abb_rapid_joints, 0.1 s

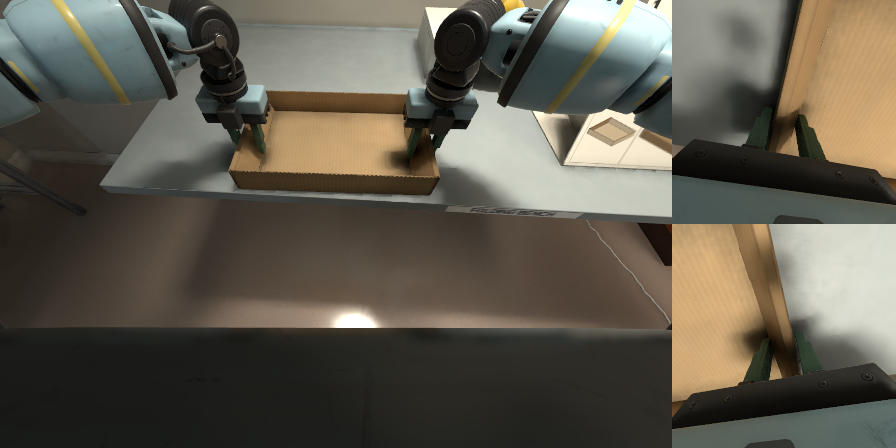R joints 127 31 -95 82 93 -86 53, 597 -179 27, 0 0 -100, -4 -100 0, 33. L joints 129 29 -100 78 -83 83 -135, 612 183 26, 0 0 -100, -4 -100 0, 34. Torso joints 306. Base. Head 0 60. Camera 211 0 389, 50 0 -87, 0 -100 0
T_ROB_R: MoveAbsJ [126.6,31.3,-95.5,82.3,93.3,-86.4,53.1], vmax, fine, tool0;
T_ROB_R: g_MoveTo 32.6;
T_ROB_L: MoveAbsJ [129.3,29.4,-100.3,77.8,-83.4,83.5,-134.8], vmax, fine, tool0;
T_ROB_L: g_MoveTo 33.6;
Set_torso [305.6];
Set_base [0.0,0.0,0.0];
Set_head [0.1,60.3];

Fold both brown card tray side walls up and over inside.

T_ROB_R: MoveAbsJ [126.1,30.7,-95.8,81.8,92.8,-86.1,53.2], vmax, fine, tool0;
T_ROB_R: g_MoveTo 35.3;
T_ROB_L: MoveAbsJ [128.7,29.0,-100.6,77.3,-83.8,83.1,-134.8], vmax, fine, tool0;
T_ROB_L: g_MoveTo 35.5;
Set_base [0.1,0.0,0.0];
